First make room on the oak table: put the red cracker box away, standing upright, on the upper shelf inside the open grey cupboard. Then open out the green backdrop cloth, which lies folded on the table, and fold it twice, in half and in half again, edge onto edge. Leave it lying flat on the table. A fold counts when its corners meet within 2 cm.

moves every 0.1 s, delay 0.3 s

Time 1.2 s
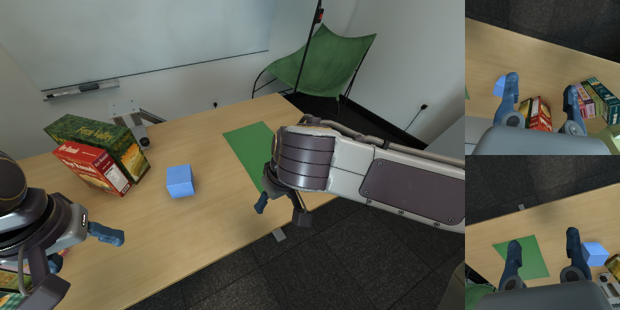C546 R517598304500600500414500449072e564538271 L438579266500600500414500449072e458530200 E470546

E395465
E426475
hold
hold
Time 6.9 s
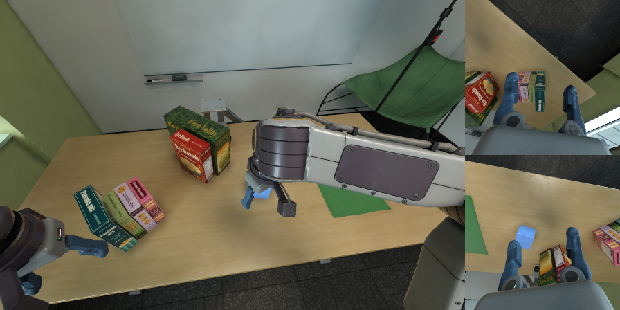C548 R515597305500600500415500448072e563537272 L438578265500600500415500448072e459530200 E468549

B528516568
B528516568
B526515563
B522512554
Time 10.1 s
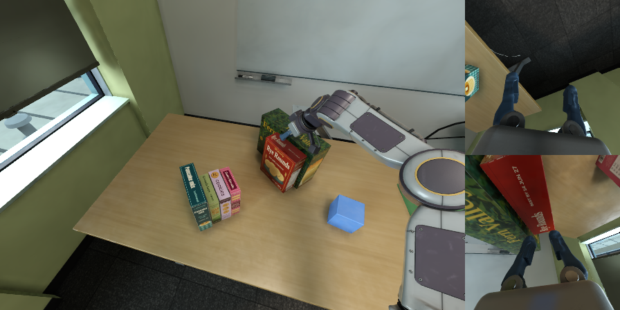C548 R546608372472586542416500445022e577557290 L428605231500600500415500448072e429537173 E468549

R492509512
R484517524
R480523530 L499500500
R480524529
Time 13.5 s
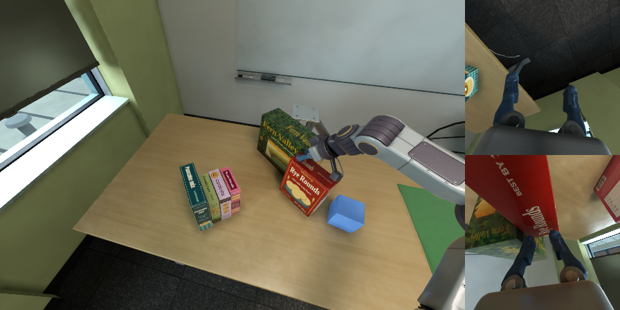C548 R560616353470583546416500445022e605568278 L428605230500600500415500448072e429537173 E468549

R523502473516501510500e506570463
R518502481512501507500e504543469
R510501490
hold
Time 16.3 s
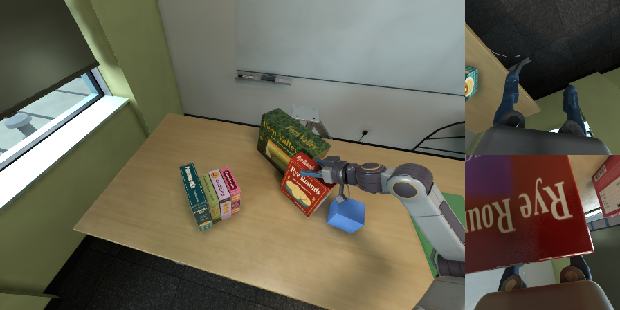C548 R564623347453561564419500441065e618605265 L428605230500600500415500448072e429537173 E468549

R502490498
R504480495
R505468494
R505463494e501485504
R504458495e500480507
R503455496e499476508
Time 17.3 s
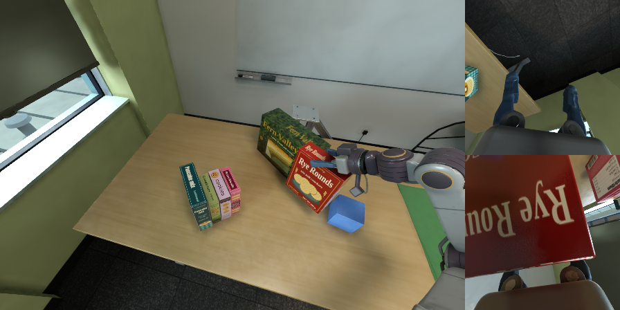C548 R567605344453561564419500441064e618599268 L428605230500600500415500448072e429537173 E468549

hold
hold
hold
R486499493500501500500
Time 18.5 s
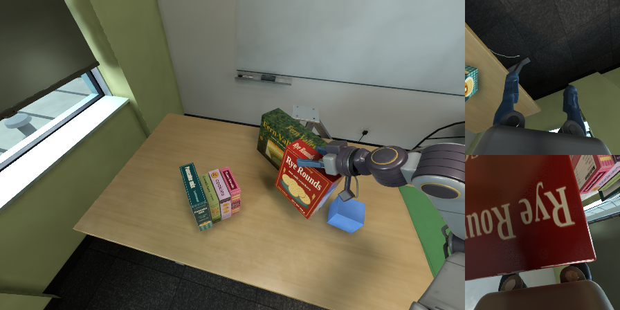C548 R550595334456561566417500445064e615588273 L428605230500600500415500448072e429537173 E468549

hold
R496499498
R500499500500500500500
hold
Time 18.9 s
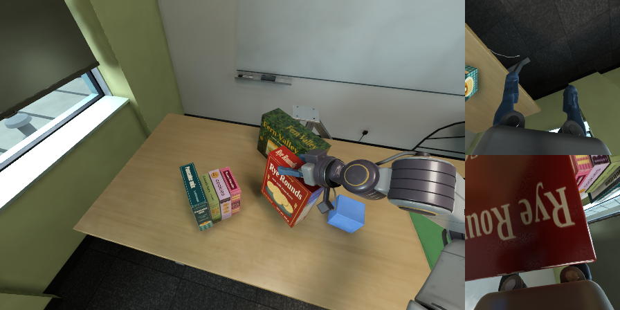C548 R537595328458561568415500447064e610580278 L428605230500600500415500448072e429537173 E468549

R500499500 E503501
E517507
E539516
E556522
E554521
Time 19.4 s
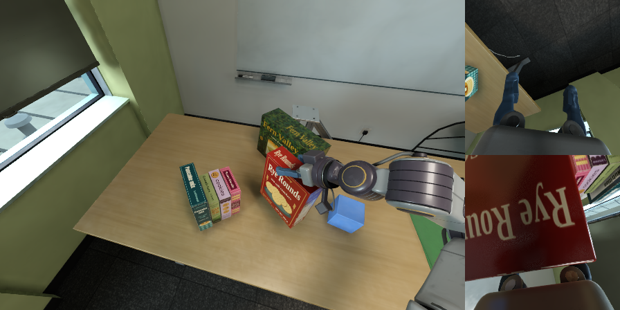C548 R537595328458561568415500447064e609579278 L428605231500600500415500448072e429537173 E469549

hold
hold
hold
hold
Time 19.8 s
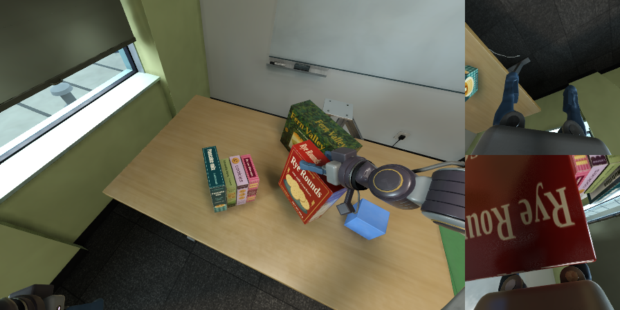C552 R554594320472561574407500464064e616577257 L429604245500600500406500465072e419536188 E479553

hold
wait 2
B499499498
B496494493
B490486485
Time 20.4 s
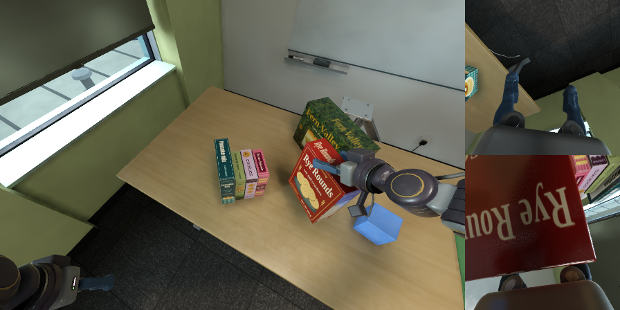C554 R559594317476561576405500470064e617577251 L430603249500600500405500470072e416536193 E483554

B482479476
B475473467
B469467459
B465461453
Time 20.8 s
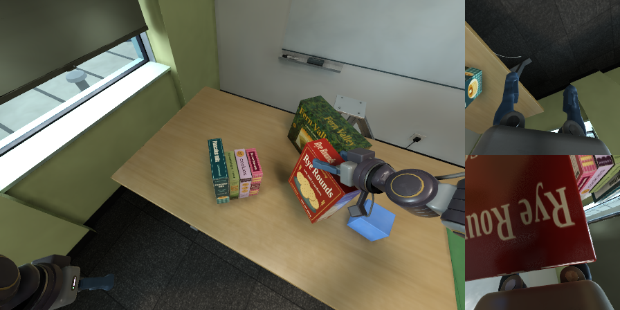C554 R559594317476560576405500470064e616577252 L430603249500600500405500470072e415536193 E483554

B462455448
B461450444
B460447441
B460446439
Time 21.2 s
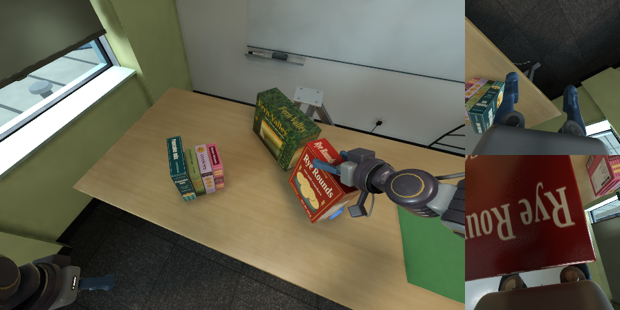C554 R559594317476560576405500470064e613577254 L430603249500600500405500470072e413536192 E483554

B461446439
B462447441
B463449444
B466453448
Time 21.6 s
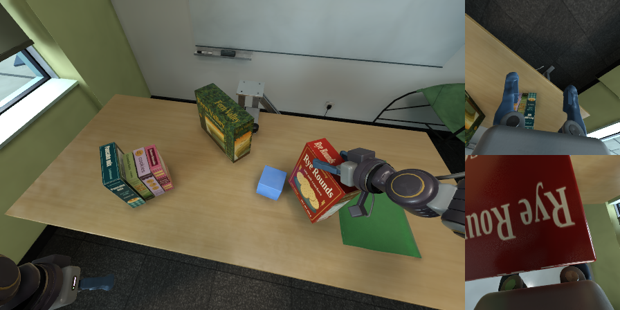C554 R559594317476561576405500470064e612577254 L430603249500600500405500470072e413535192 E483554

B470458454
B475464461
B480471468
B485478476
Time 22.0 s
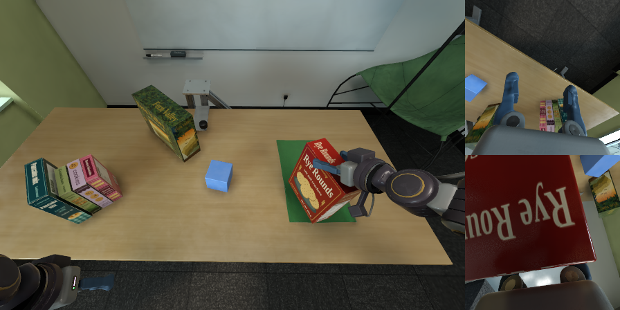C554 R559594317476561576405500470064e613577253 L430604249500600500405500470072e413535192 E483554

B491486485
B497494494
B500495495
B501487488
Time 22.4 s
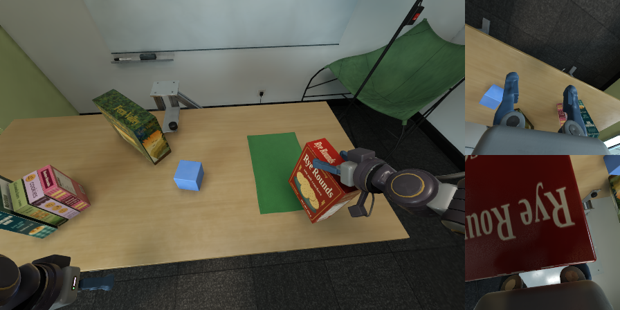C554 R559594317476561576405500470064e616577252 L430604249500600500405500470072e415535193 E483554

B502476479
B502465470
B502456462
B502449456
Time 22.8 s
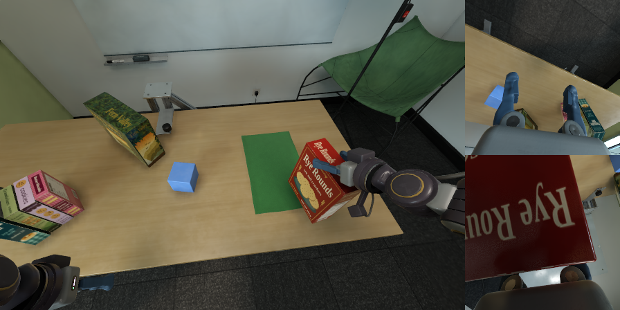C554 R559594317476561576405500470064e616577251 L429603249500600500405500470072e416535192 E483554

B502443451
B502438446
B502434443
B502433441
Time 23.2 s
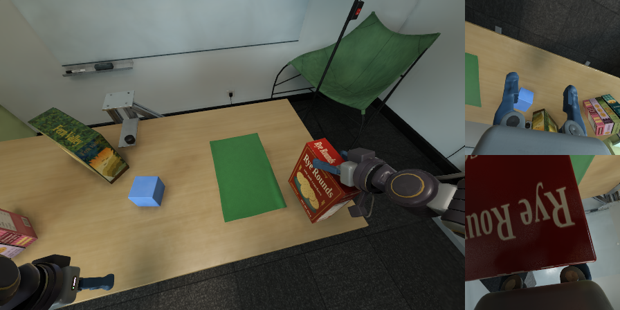C554 R559594317476561576405500470064e614577252 L430603249500600500405500470072e414535190 E483554

B502433441
B502434442
B502436444
B502440448
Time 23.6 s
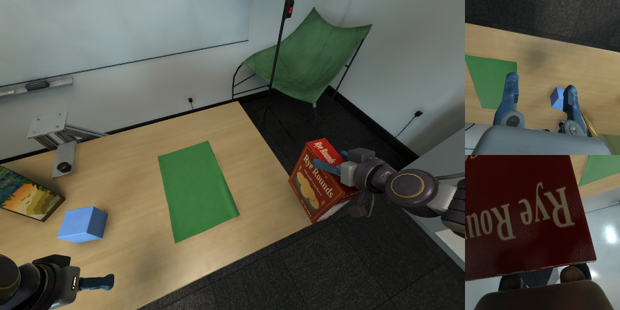C554 R559594317476560576405500470064e613577252 L430603249500600500405500470072e413535190 E483554

B502446453
B502453459
B502462465
B502471473
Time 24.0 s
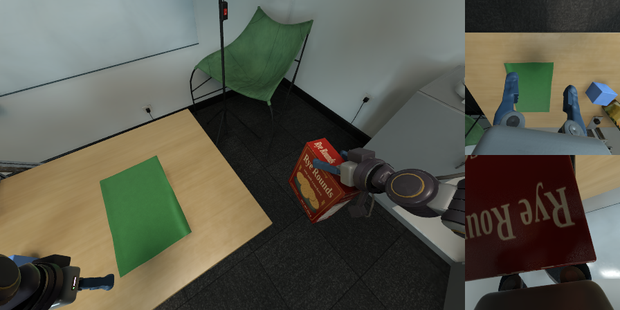C554 R559593317476560576405500470064e613577251 L430604249500600500405500470072e413535190 E483554

B501480482
B501489491
B502495495
B506493492
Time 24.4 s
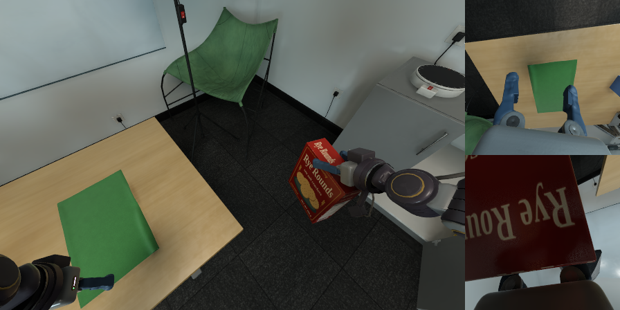C554 R559593317476561576405500470064e616577251 L430604249500600500405500470072e415535192 E483554

B513485484
B519475474
B525467466
B529461459
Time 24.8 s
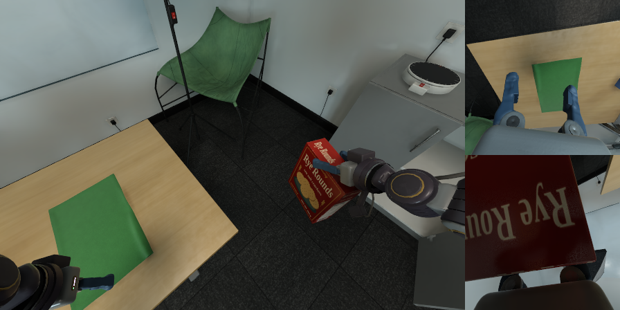C554 R559594317476561576405500470064e617577251 L429603249500600500405500470072e416535192 E483554

B533456453
B536452448
B538448445
B539446443
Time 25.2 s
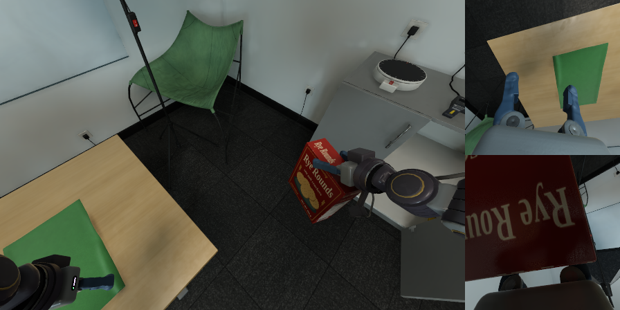C554 R559594317476561576405500470064e615577250 L430603249500600500405500470072e415535189 E483554

B540445442
B539445442
B538447444
B536451448
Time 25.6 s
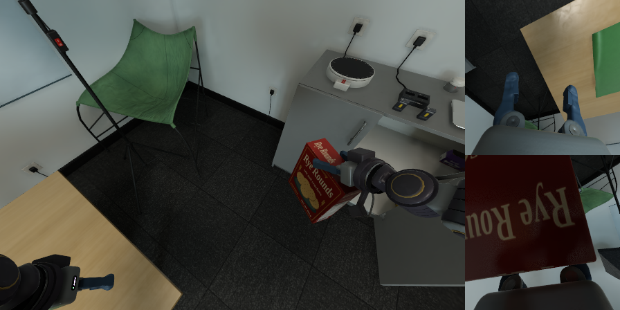C554 R559594317476560576405500470064e614577250 L430603249500600500405500470072e414535188 E483554

B533455452
B530461458
B525467464
B520474472
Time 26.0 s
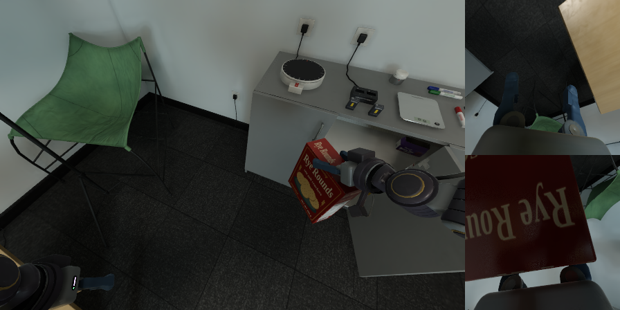C554 R559593317476560576405500470064e615577250 L430603249500600500405500470072e415535189 E483554

B514481480
B508490488
B504497494
B507498493
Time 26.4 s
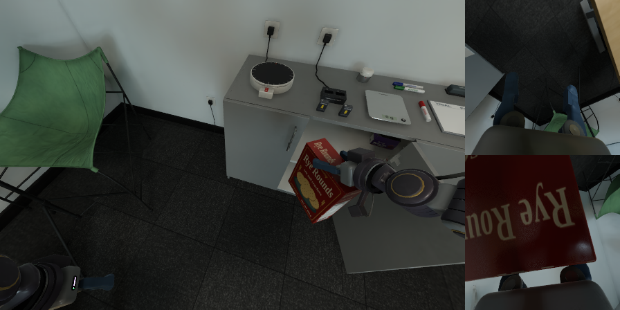C554 R559593317476560576405500470064e616577250 L430604249500600500405500470072e416535191 E483554

B516496485
B527492475
B537489466
B545486459
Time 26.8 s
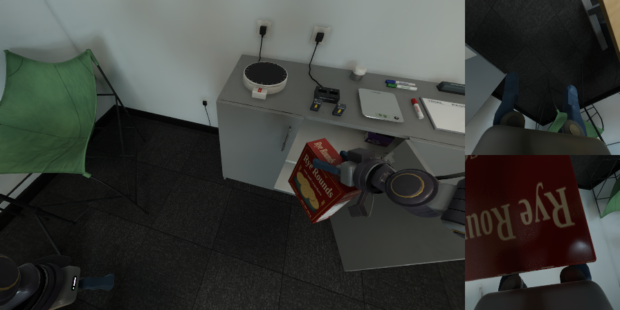C554 R559594317476561576405500470064e617577251 L430603249500600500405500470072e417535192 E483554

B552484452
B557482446
B560480442
B563479440
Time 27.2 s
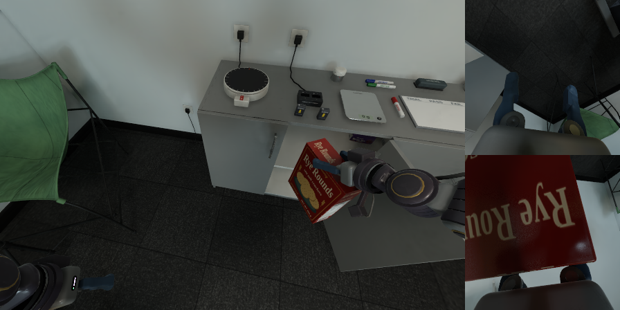C554 R559594317476561576405500470064e617577250 L430603249500600500405500470072e417535189 E483554

B564479439
B564479439
B562480441
B558481444
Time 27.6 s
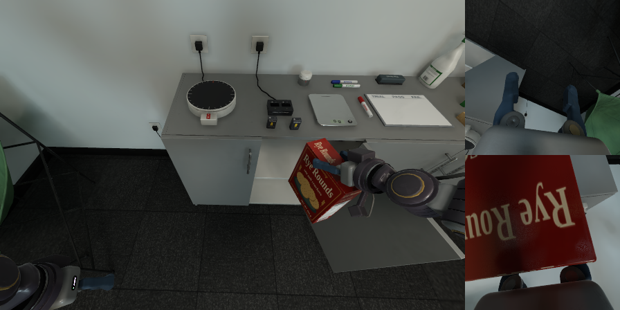C554 R559594317476561576405500470064e616577250 L430603249500600500405500470072e417535187 E483554

B553483448
B548485454
B541488462
B532491470
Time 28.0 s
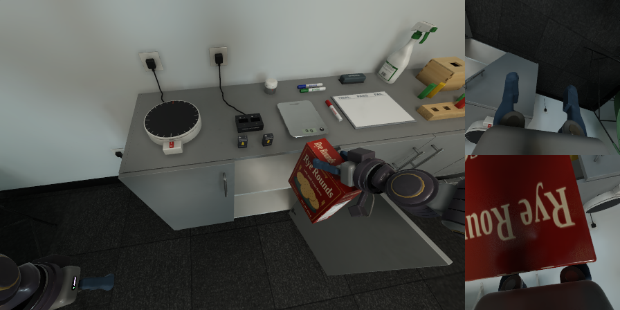C554 R559594317476560576405500470064e616577250 L430603249500600500405500470072e417536188 E483554

B522494479
B513496488
hold
hold
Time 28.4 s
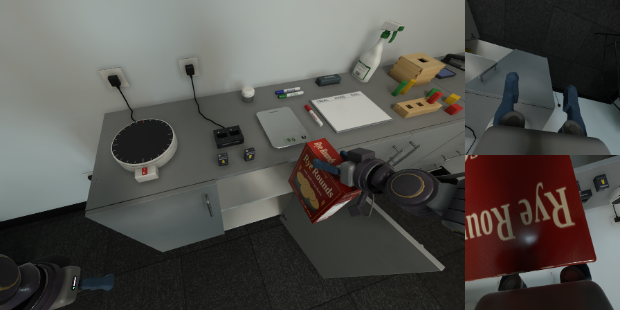C554 R559593317476560576405500470064e617577250 L430603249500600500405500470072e416536191 E483554

hold
hold
hold
hold
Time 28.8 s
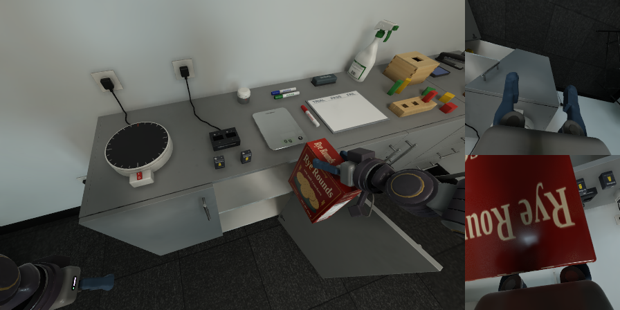C554 R559594317476561576405500470064e617577251 L430603249500600500405500470072e416535193 E483554

hold
R500500500 L500501500
R500504500e500504500 L500504500e500505500
R500510500e500511500 L500511500e500511500
R500517500e500518500 L500518500e500518500
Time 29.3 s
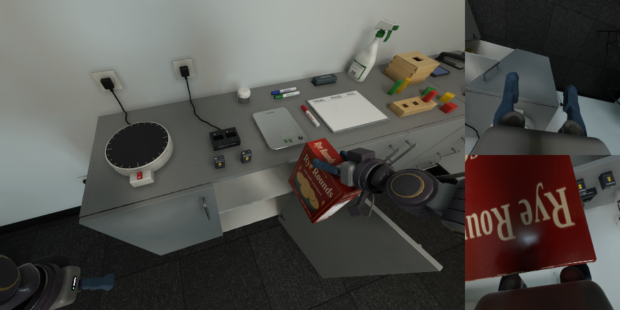C554 R559594317476561576405500470064e617577251 L430603249500600500405500470072e416536193 E483554

R500523500e500523500 L500524500e500523501
R501529500e501527499 L500530500e498526501
R501529500e501528499 L500530500e498527501
R500527500e500526499 L500528500e499526501
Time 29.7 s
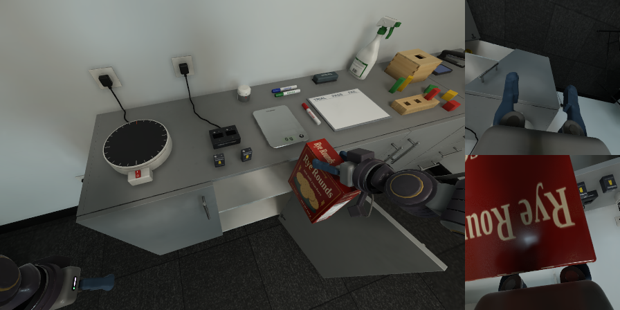C554 R559594317476561576405500470064e617576251 L430604249500600500405500470072e416535193 E483554

R500525500e500525500 L501526501e500525500
R500525500e500525500 L501525501e500525500
R500523500e500525500 L500524501e500525500
R500523500e500524500 L500524500e500525500
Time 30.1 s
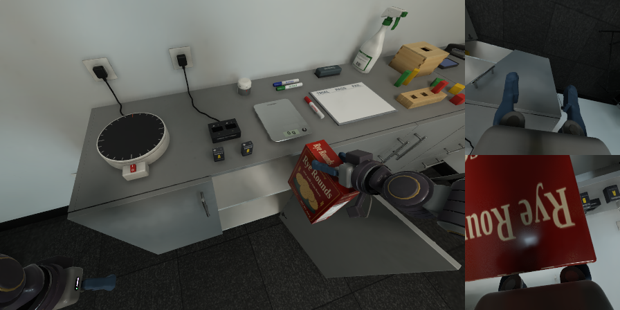C554 R559595317476560576405500470064e618577251 L430605249500600500405500470072e416535194 E483554

R500524500e500524500 L500525500e500525500
R500524500e500525500 L500525500e500525500
R501524500e500525500 L500525500e500525500
R501523500e500524500 L500523500e501525500
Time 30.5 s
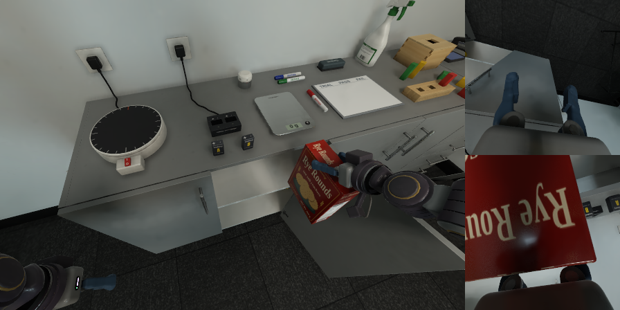C554 R559595317476561576405500470064e618577251 L430605249500600500405500470072e416535194 E483554

R500524500e500525500 L500524501e500525500
R500524500e500525500 L500525501e500525500
R500524500e500524500 L500525500e500525500
R500521500e500523500 L500522500e501524499
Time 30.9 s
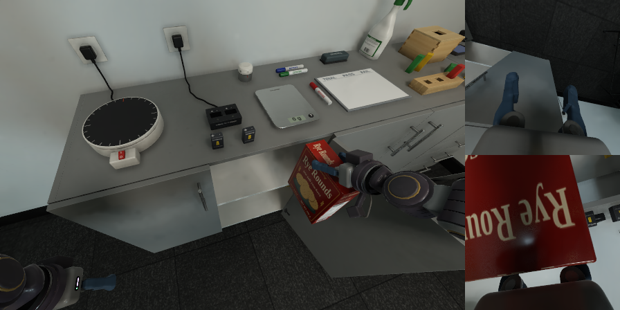C554 R559595317476561576405500470064e618577251 L430605249500600500405500470072e415535194 E483554

R500517500e499521501 L500517500e503522498
R500510500 L500511500e503515498
hold
hold
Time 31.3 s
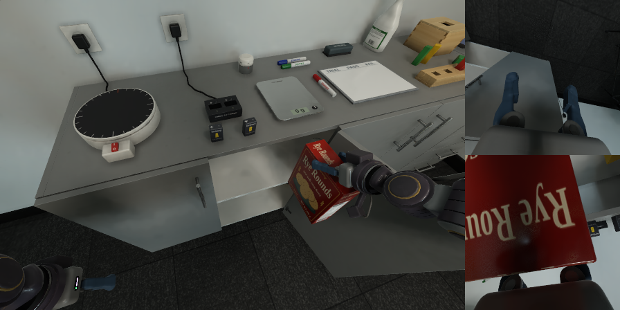C554 R559595317476561576405500470064e618577251 L430605249500600500405500470072e416535194 E483554

hold
R491519500
R482539501
R474553501
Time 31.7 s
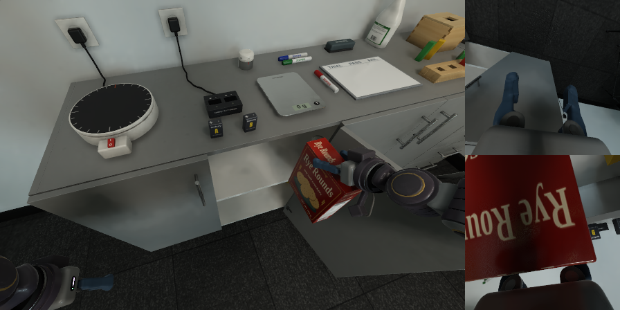C554 R559593317476560576405500470064e617577251 L430603249500600500405500470072e416535193 E483554

R472556501 L500500501
R472556501500500500500
R473556501
R473556500
